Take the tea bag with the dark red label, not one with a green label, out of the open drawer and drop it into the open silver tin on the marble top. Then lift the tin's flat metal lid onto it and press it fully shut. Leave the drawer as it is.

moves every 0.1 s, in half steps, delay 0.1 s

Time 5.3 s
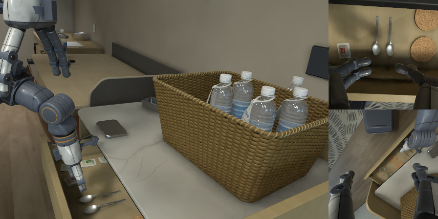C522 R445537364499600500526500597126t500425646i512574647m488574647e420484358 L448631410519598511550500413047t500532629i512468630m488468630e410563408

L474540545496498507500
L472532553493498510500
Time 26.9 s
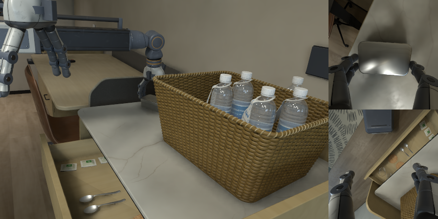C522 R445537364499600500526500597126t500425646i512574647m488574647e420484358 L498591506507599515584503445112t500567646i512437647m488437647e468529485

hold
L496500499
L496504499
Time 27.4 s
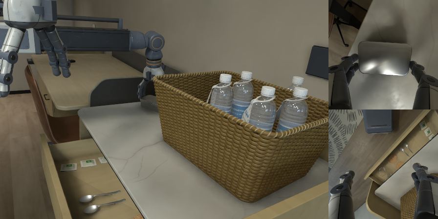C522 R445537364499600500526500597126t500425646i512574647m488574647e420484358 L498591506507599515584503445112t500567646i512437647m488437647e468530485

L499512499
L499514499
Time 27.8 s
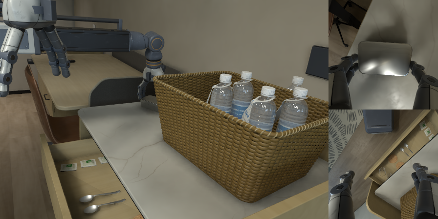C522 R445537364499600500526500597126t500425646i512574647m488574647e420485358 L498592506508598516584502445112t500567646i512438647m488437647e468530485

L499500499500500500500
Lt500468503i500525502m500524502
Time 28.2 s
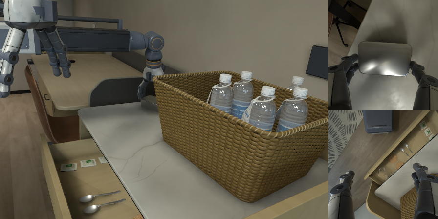C522 R445537364499600500526500597126t500425646i512574647m488574647e420485358 L498591506508599515584502445112t500567646i512438647m488438647e468530485

hold
hold
L499498499
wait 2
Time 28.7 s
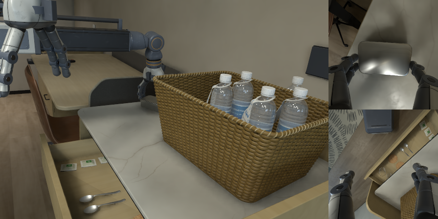C522 R445537364499600500526500597126t500425646i512574647m488574647e420485358 L498591506508599515584502445114t500567645i512437647m488437647e468530485

hold
Lt500473503i500521502m500520502
Lt500489502i500509501m500508501
Lt500501500i500499500m500499500
Lt500502500i500498500m500498500
Lt500503500i500497500m500497500
Lt500503500i500497500m500497500
Lt500506500i500493500m500493500
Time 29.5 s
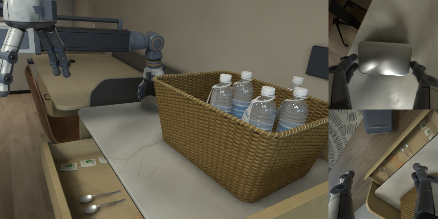C522 R445537364499600500526500597126t500425646i512574647m488574647e420484358 L498591506507599515584502445121t500571645i512433647m488433647e468530485

Li500493500m500493500
Lt500502500
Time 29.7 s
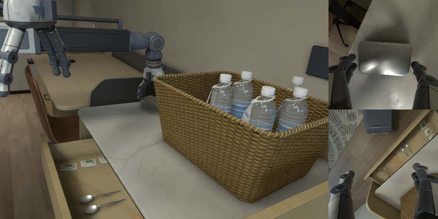C522 R445537364499600500526500597126t500425646i512574647m488574647e420484358 L498591506507599515584502445126t500575645i512429647m488429647e468530485

hold
hold
L496490499
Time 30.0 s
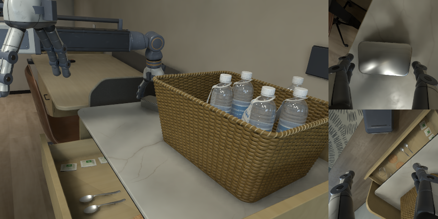C522 R445537364499600500526500597126t500425646i512574647m488574647e420484358 L498591506507599515584502445126t500575645i512426647m488426647e468530485

L494478497
L491456495
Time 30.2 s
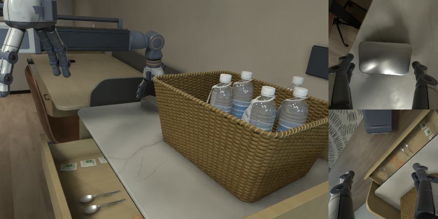C522 R445537364499600500526500597126t500425646i512574647m488574647e420484358 L498589506508599516584502445126t500575645i512426647m488426647e468528485

L487438493499500501500
L481428491
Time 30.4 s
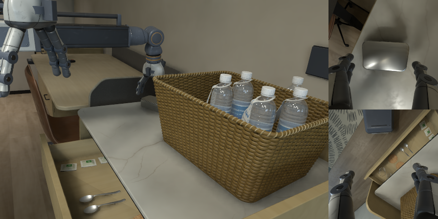C522 R445537364499600500526500597126t500425646i512574647m488574647e420484358 L497583505507599515584502445126t500575645i512426647m488426647e467523484

L474426487
L464426480
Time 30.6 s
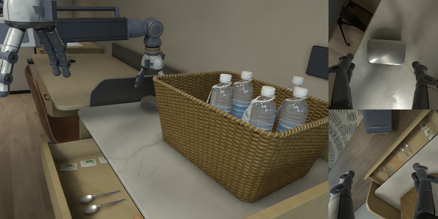C522 R445537364499600500526500597126t500425646i512574647m488574647e420484358 L494576504507599515584502445126t500575645i512426647m488426647e465516483

L454428476
L451440476
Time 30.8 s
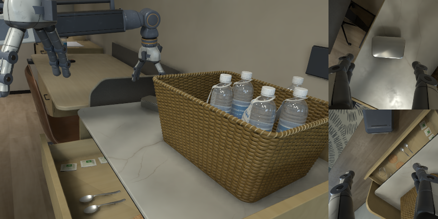C522 R445537364499600500526500597126t500425646i512574647m488574647e420484358 L490568502507599515584502445126t500575645i512426647m488426647e460510481

L457452479
L467464483
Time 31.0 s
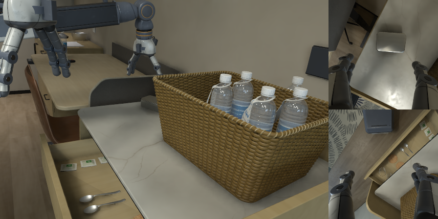C522 R445537364499600500526500597126t500425646i512574647m488574647e420484358 L486564500507599515584502445126t500575645i512426647m488426647e458508480

L477474487
L486484492
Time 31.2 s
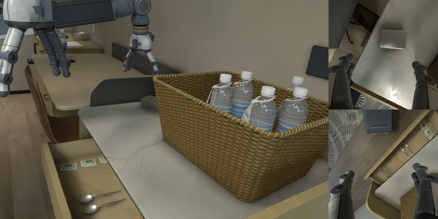C522 R445537364499600500526500597126t500425646i512574647m488574647e420484358 L483560498507599515584502445126t500575645i512426647m488426647e453504478

hold
hold
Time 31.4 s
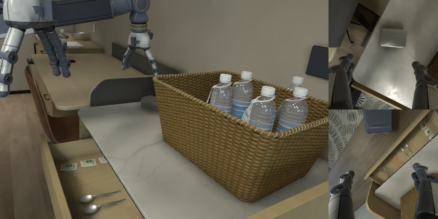C522 R445537364499600500526500597126t500425646i512574647m488574647e420484358 L482559498507599515584502445126t500575645i512426647m488426647e453503477

hold
hold
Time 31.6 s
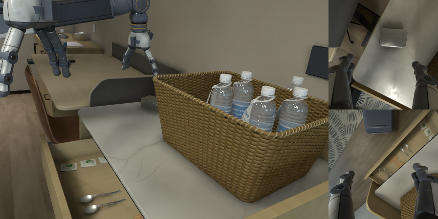C522 R445537364499600500526500597126t500425646i512574647m488574647e420484358 L482559498507599515584502445126t500575645i512426647m488426647e453503477

hold
hold
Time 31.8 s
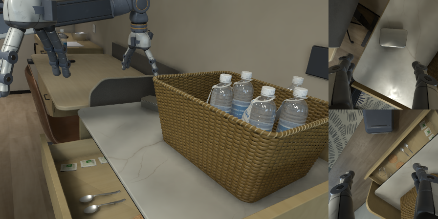C522 R445537364499600500526500597126t500425646i512574647m488574647e420484358 L482559498507599515584502445126t500575645i512426647m488426647e453503477

hold
hold
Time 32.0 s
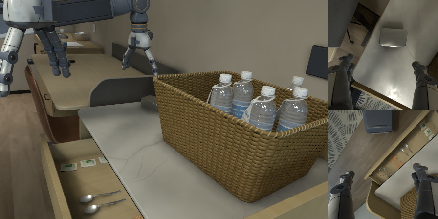C522 R445537364499600500526500597126t500425646i512574647m488574647e420484358 L482559498507599515584502445126t500575645i512426647m488426647e453503477

hold
hold
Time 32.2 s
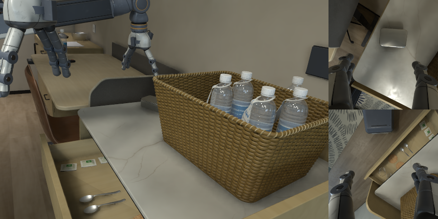C522 R445537364499600500526500597126t500425646i512574647m488574647e420484358 L482559498507599515584502445126t500575645i512426647m488426647e453503477

done
